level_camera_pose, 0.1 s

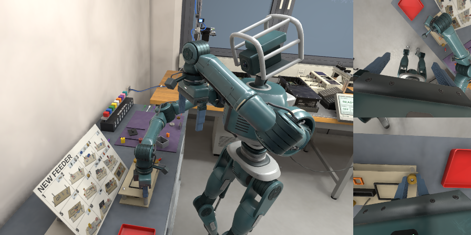R -94 741 679, 1 100 0, 13 -1 -99, 23. L 61 348 633, 0 100 0, -42 0 91, 110. Base. Camera 824, 3 48 88, 100 -5 0
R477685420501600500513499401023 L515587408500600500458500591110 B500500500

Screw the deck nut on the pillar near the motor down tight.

R477685420500600500468500405018
